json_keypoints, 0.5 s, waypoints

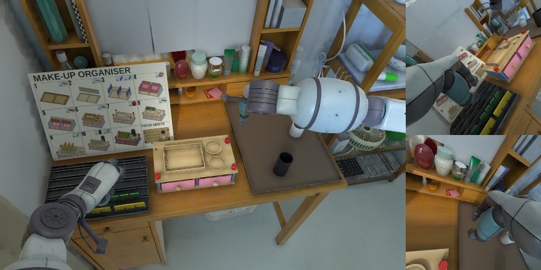R 764 32 865, 8 5 -100, 80 -61 3, 14, tips 21 33 154, 23 82 155, 9 53 92. L 647 506 892, 40 -13 -91, -66 65 -38, 20, tips 21 -38 153, 29 -78 155, 5 -78 154. Base. Camera 223 442 1605, 55 -26 -79, -39 -92 4
{"right": {"points": [754.5, 25.6, 984.1, 749.9, 42.5, 864.2, 777.2, 21.7, 865.1], "thumb": [20.7, 33.2, 153.6], "index": [23.0, 82.4, 154.9], "middle": [8.9, 53.5, 91.8]}, "left": {"points": [599.5, 521.6, 1000.7, 633.8, 519.3, 884.0, 660.4, 493.4, 899.2], "thumb": [21.1, -37.6, 153.1], "index": [29.3, -77.9, 154.8], "middle": [5.4, -78.2, 154.2]}, "base": [0.0, 0.0, 0.000]}

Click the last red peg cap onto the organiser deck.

{"right": {"points": [787.4, -30.8, 969.1, 795.3, -10.2, 849.9, 813.3, -39.0, 851.0], "thumb": [20.9, 33.3, 153.6], "index": [23.1, 82.7, 154.9], "middle": [8.0, 54.1, 92.4]}, "left": {"points": [599.5, 521.6, 1000.6, 633.8, 519.4, 883.8, 660.5, 493.3, 899.1], "thumb": [21.1, -37.0, 153.1], "index": [29.3, -78.8, 154.8]}, "base": [0.0, 0.1, 0.000]}
